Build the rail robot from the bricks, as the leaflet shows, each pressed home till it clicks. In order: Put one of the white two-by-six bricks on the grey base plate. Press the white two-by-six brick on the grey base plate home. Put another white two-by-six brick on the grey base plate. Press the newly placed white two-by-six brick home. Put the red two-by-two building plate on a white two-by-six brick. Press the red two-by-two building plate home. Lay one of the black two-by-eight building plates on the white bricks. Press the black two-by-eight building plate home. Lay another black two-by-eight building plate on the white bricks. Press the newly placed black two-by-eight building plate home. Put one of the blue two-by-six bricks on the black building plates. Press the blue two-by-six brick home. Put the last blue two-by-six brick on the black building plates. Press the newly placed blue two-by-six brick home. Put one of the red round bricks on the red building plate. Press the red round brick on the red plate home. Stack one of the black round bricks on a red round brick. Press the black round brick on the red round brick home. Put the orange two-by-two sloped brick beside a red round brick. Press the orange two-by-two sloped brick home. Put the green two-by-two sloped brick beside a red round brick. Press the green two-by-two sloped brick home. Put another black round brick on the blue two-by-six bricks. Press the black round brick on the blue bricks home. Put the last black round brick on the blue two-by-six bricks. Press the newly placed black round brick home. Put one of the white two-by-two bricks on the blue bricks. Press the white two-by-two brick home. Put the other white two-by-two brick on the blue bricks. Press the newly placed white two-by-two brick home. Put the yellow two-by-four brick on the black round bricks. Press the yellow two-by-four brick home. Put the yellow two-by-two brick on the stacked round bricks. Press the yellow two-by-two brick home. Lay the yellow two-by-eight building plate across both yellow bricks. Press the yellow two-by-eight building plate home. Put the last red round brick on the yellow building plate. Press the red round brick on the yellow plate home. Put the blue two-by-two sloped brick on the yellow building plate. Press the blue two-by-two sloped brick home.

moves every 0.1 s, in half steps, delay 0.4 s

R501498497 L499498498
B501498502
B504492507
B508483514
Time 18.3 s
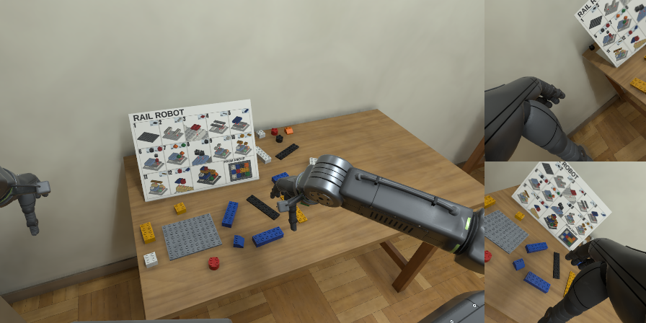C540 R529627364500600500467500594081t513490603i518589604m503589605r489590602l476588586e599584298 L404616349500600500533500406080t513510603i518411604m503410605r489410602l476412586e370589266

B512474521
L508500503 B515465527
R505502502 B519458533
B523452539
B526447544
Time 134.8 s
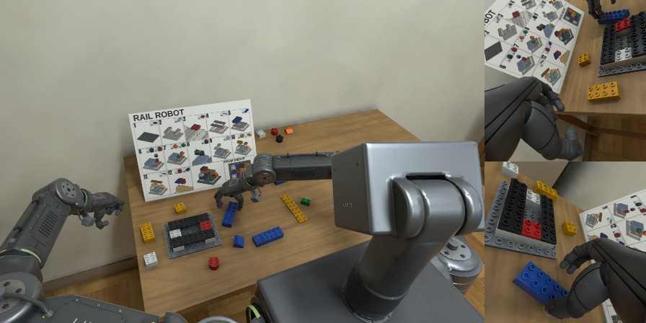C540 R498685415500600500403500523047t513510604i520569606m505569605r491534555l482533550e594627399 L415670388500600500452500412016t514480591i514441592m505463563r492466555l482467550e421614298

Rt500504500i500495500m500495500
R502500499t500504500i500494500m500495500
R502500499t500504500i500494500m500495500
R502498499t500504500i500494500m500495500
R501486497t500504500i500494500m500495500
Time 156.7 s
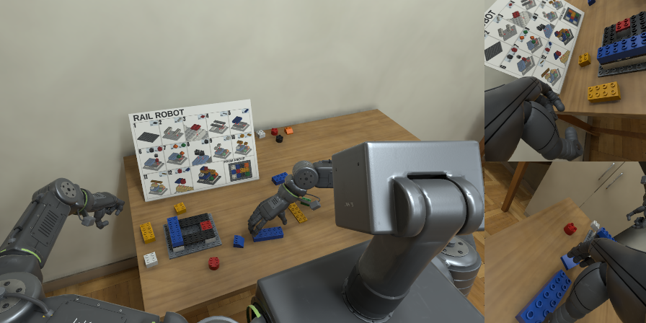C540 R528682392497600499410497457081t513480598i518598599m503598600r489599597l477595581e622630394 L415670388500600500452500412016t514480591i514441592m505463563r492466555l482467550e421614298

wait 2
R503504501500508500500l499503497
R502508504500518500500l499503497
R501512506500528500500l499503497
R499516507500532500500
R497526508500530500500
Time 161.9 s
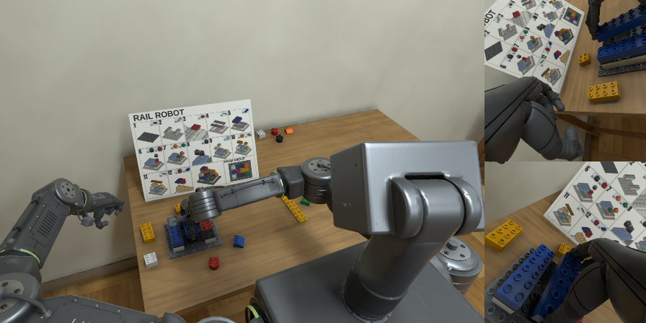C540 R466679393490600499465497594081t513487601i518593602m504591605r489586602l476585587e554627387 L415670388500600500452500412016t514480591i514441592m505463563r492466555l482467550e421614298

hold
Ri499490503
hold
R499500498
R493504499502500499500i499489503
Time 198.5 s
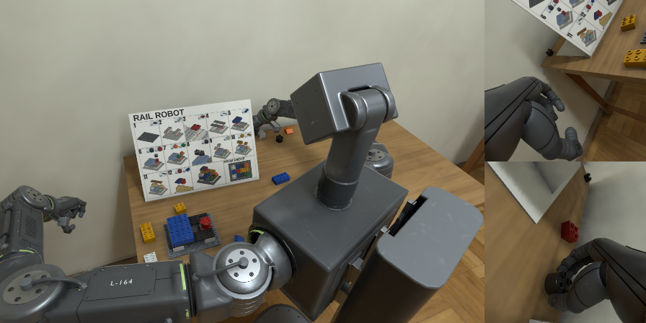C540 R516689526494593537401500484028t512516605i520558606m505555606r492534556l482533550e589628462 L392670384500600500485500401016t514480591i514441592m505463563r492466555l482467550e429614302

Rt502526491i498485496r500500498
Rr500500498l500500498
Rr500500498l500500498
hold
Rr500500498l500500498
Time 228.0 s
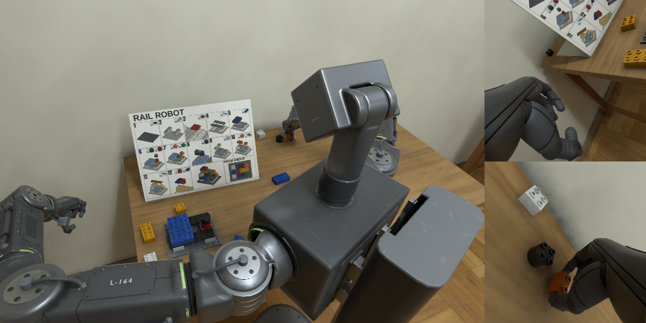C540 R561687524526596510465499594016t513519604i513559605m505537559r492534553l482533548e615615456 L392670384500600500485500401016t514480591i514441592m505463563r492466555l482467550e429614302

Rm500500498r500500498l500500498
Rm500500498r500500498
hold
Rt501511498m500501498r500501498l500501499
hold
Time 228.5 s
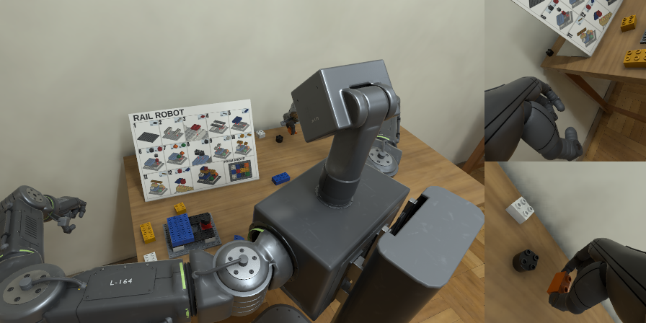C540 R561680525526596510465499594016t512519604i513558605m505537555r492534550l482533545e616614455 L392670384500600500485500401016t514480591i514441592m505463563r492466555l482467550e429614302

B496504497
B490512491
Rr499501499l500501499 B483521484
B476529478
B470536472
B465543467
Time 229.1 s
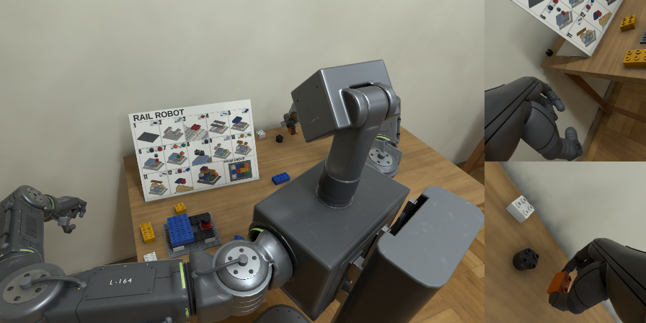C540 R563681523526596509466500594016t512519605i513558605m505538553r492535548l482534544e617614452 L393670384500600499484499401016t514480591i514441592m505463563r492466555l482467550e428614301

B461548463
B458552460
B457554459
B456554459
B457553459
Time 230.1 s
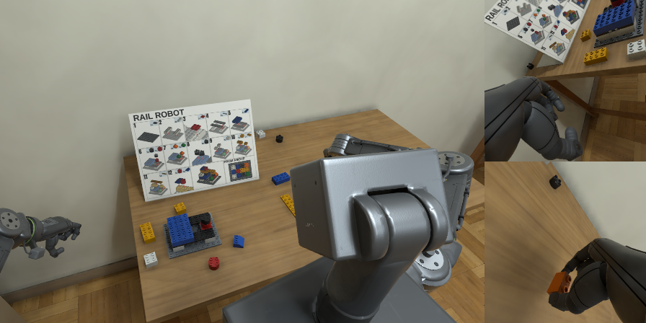C540 R593680456527596503491499600016t512519605i513558605m505538553r491535547l482535543e628614374 L394670364500600500460500408016t514480591i514441592m505463563r492466555l482467550e407614275

B484519485
B491511491
R503502501
hold
hold
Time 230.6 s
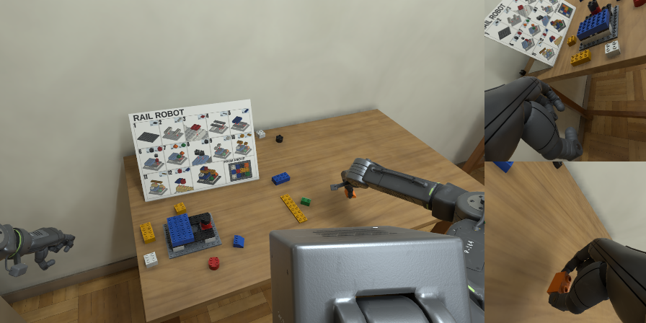C540 R599680430528596501500499600016t512519605i513558605m505538553r491535547l482535543e627614346 L393670357500600500452500413016t514480591i514441592m505463563r492466555l482467550e399614268

hold
hold
hold
hold
hold
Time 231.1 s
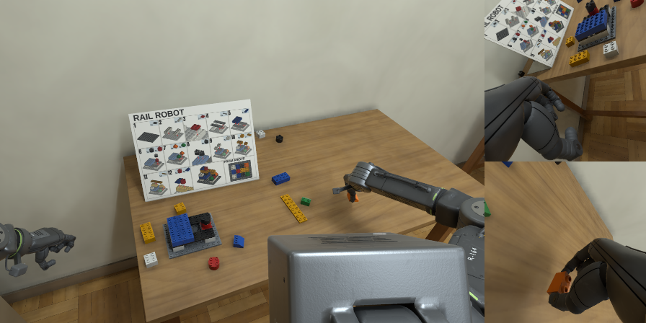C540 R600680429527596500500500600016t512519605i513558605m505538553r491535547l482535543e627614344 L393670357500600500451500413016t514480591i514441592m505463563r492466555l482467550e398614267

hold
hold
R471496492500498500500
R437494487500496500500
R393492478500492500500
R363490473500490500500
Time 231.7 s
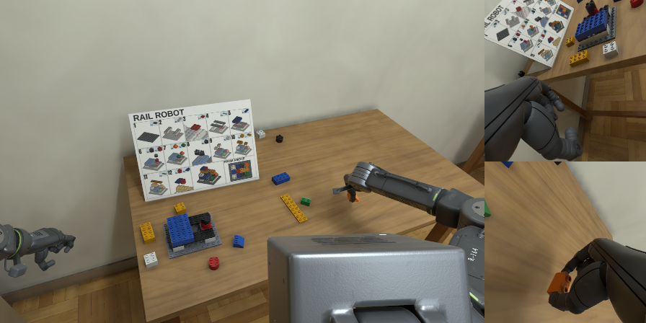C540 R600680429528596500500499600016t512519605i513558605m505538553r491535547l482535543e627614344 L393670357500600500451500413016t514480591i514441592m505463563r492466555l482467550e398614267

R344484471500488500500t502512498r500501500e440486550
R340478471500486500500e428484557
R343476472500486500500e421482556
R346478470500486500500e415488554
R347484472499488503500e407490551
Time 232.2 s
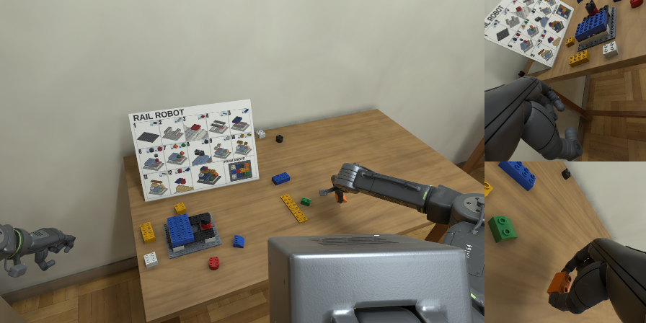C540 R582679425528596502496499600016t512519605i513558605m505538553r491535547l482535543e621613350 L393670357500600500451500413016t514480591i514441592m505463563r492466555l482467550e398614267

R343488474499488503500e397494549
R340488475498488501500e380486547
R337484475500486500500e372476540
R338480472500486500500e363468531
R339480469501486502500e360464519
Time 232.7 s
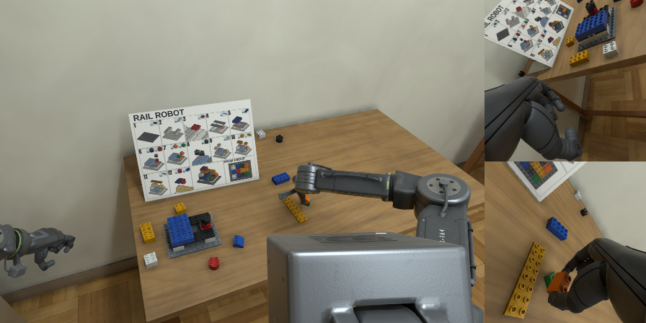C540 R549675420527596504487499599016t513519605i513559605m505538553r491536547l482535543e603610361 L393670357500600500451500413016t514480591i514441592m505463563r492466555l482467550e398614267

R343486472501488502500e360480510
R343492474501488502500e360494501
R345492473501488502500
R346490470501486502500
R354490468501488502500t500511497
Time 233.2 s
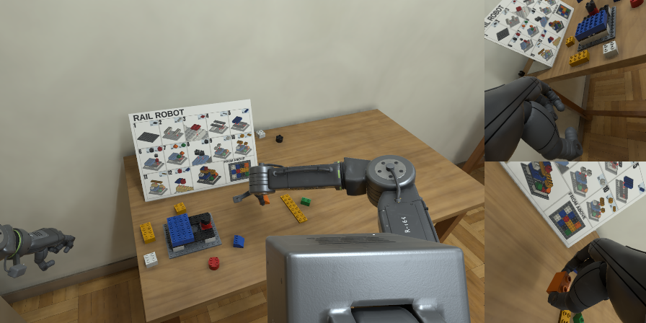C540 R515672414527596506478500597016t513519605i513559605m505538553r491536547l482535543e575604367 L393670357500600500451500413016t514480591i514441592m505463563r492466555l482467550e398614267

R366492469501488502500
R397512473501490502500e404526470
R432530481
R465546488
R487550493
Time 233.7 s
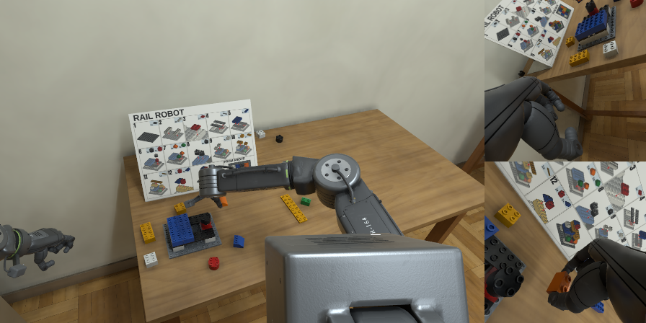C540 R483670409526596508469500595016t513519605i513559605m505538553r491536547l482535543e548607363 L393670357500600500451500413016t514480591i514441592m505463563r492466555l482467550e398614267

R498544496
R502532499
R503518501
hold
hold
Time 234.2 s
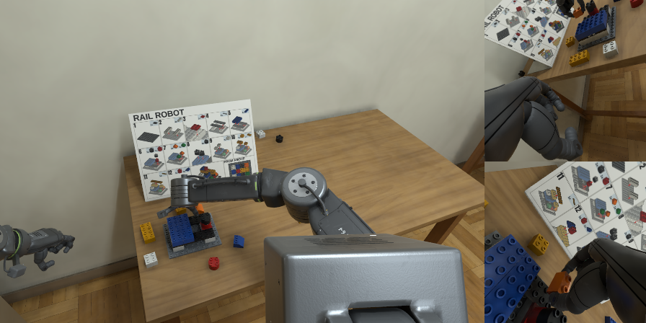C540 R470677405526596509466500594016t513519604i513558605m505538553r491536547l482535543e538613360 L393670357500600500451500413016t514480591i514441592m505463563r492466555l482467550e398614267

hold
hold
hold
hold
R504498500
hold
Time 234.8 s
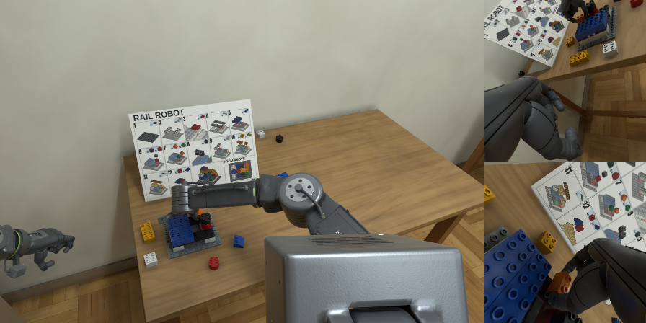C540 R470681406526596510466500594016t513519604i513558605m505538553r491536547l482535543e538615360 L393670357500600500451500413016t514480591i514441592m505463563r492466555l482467550e398614267

hold
R504498498
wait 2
R507502492500498500500
R510506488500496500500t500509498i501492498
R511506490t500503500i500497500
R508506494t500499500i500501500
R505502497t500499500i500501500
Rt500498500i500502500
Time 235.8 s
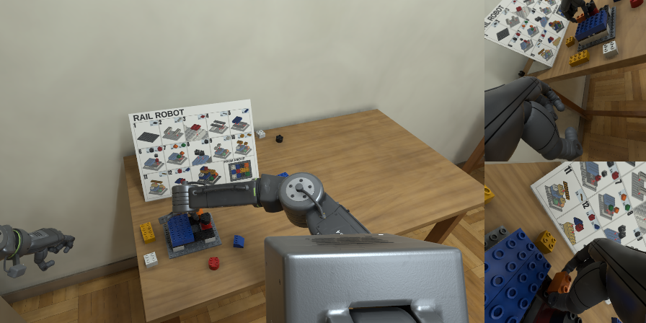C540 R471681405525596510465500594016t513519604i513559605m505538553r491536547l482535543e539615360 L393670357500600500451500413016t514480591i514441592m505463563r492466555l482467550e398614267

Rt500498500i500502500
R501496497t500494500i500505500m500500501r500499501l500499501
R492496493500502500500t500493500i500507500m500499505l500500502
R482496491t500493500m500498506r500498505l500499503
R482498491t500496500m500499506r500499503l501498505
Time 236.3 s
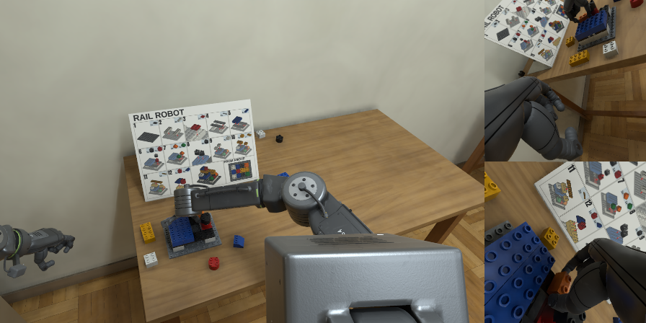C540 R472682404525596510464500593020t513517605i513561605m505538553r491536547l482535543e540615361 L393670357500600500451500413016t514480591i514441592m505463563r492466555l482467550e398614267

R491498496500502500500t500499500m500500505r500498503
Rr500500504l500500502
Rl500500501
Rm500500501l500500501
Rr500500502
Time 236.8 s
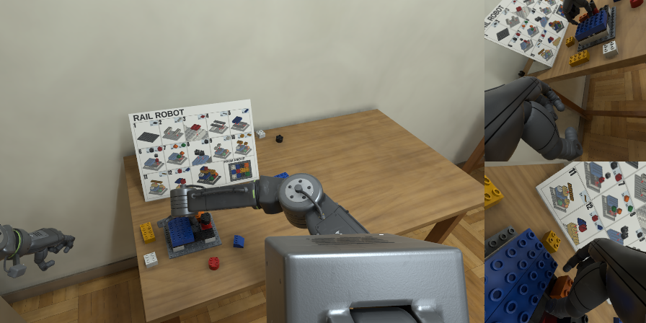C540 R469682403526596510465500594030t513510605i513568605m505536559r491534551l482533547e537616359 L393670357500600500451500413016t514480591i514441592m505463563r492466555l482467550e398614267

R502500499t500506500i500494500l501500501
Rt500511500i500489500
R502502499t500512500i500488500
Rt500511500i500488500
R504500500t500504500i500494500
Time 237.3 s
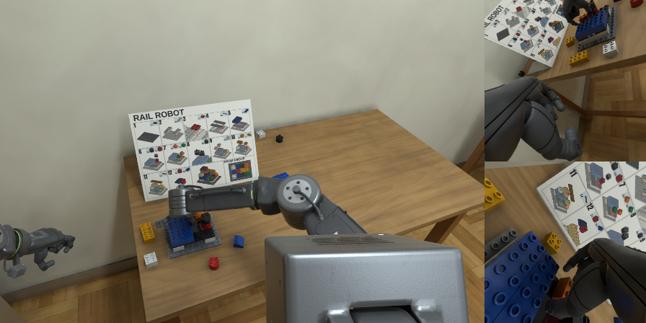C540 R469682403526596509466500594028t513511605i512567605m505536562r491534555l482533549e537616359 L393670357500600500451500413016t514480591i514441592m505463563r492466555l482467550e398614267

R509498500t500504500i500496500
R512498501
R515498504t500505499i501494499r500500499
R515500504t500502500i500499500
R515500504t500504499i500497499
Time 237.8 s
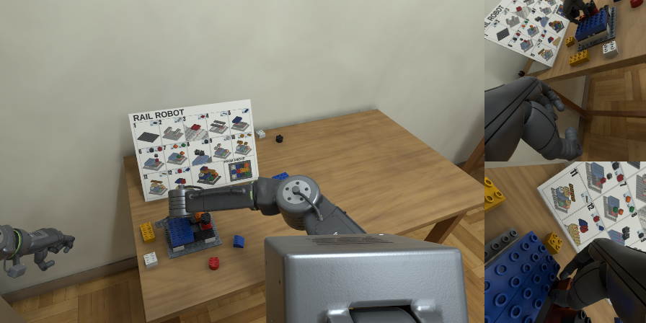C540 R469682403526596509466500594008t513524605i513553606m505536562r491534556l482533550e537616359 L393670357500600500451500413016t514480591i514441592m505463563r492466555l482467550e398614267

R513498503t499500500i500502500r500500501
R512498501t499500500
Rt500499500
hold
hold
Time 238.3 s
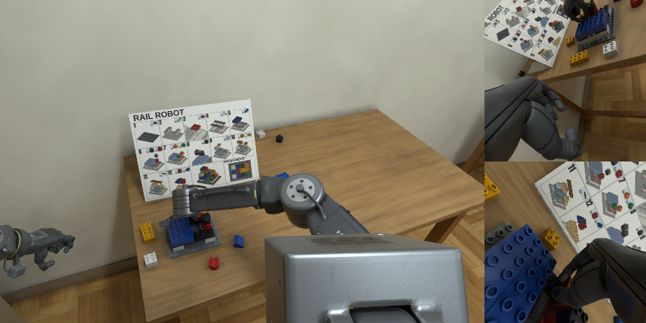C540 R471682404526596510466500594002t513528604i513549605m505536562r492534555l482533550e539616360 L393670357500600500451500413016t514480591i514441592m505463563r492466555l482467550e398614267

hold
R502498499
R500496500
R500486500
R500474500e496482497 Le502502504
R502464499
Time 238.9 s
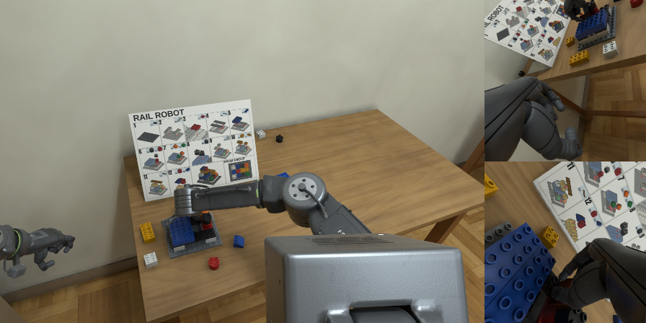C540 R472682405526596509466500594004t513527604i513551605m505536562r492534556l482533550e540615361 L393670357500600500451500413016t514480591i514441592m505463563r492466555l482467550e398614267

R504462498501502502500
R508472503499514503500
R512484510500526504500
R516494514499536507500
R519498515499538507500
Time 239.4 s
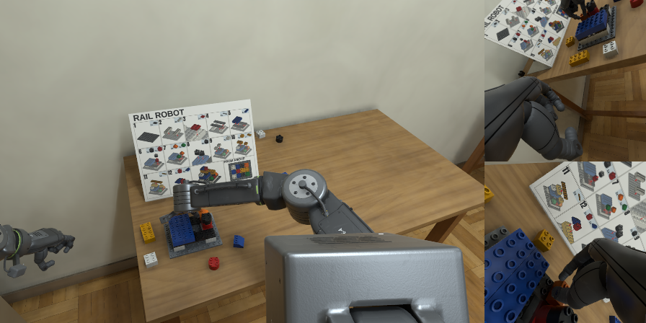C540 R472678405526596510466500594004t513527604i513551605m505536562r492534556l482533550e540612361 L393670357500600500451500413016t514480591i514441592m505463563r492466555l482467550e398614267

R522500516499540507500e484506490
R521500514499538507500e479504490
R517500512501528506500
R511502508
R508506503
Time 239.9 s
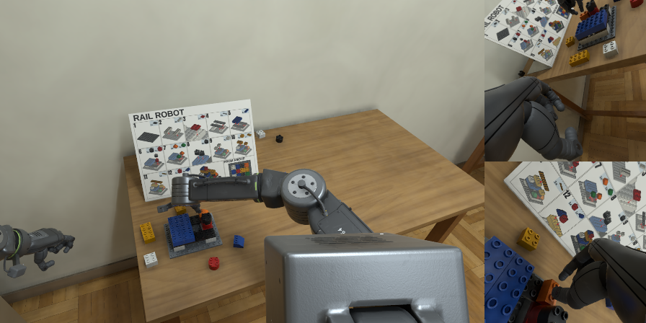C540 R474676407523597503488500599004t513527604i513551605m505536562r492534556l482533550e538613360 L393670357500600500451500413016t514480591i514441592m505463563r492466555l482467550e398614267

R504508500
R501508497
R500504496
R504502494
R505500493
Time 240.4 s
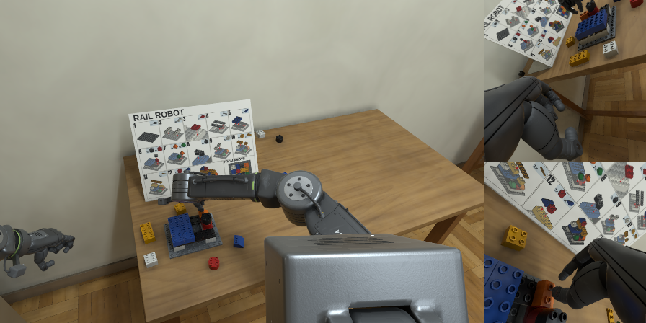C540 R476677409520598501501499600004t513527604i513551605m505536562r492534556l482533550e537613359 L393670357500600500451500413016t514480591i514441592m505463563r492466555l482467550e398614267

R507498496
R507498501
R504500504
hold
R499500503
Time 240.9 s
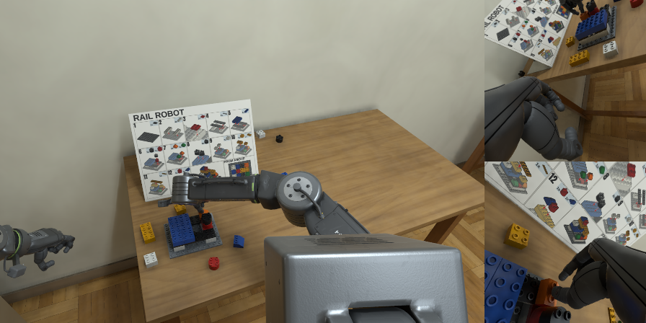C540 R476678408520598501500499600003t513528604i513551605m505536562r492534556l482533550e537613359 L393670357500600500451500413016t514480591i514441592m505463563r492466555l482467550e398614267

R499498498
R498498496
R501500493
R504504494
R505510497
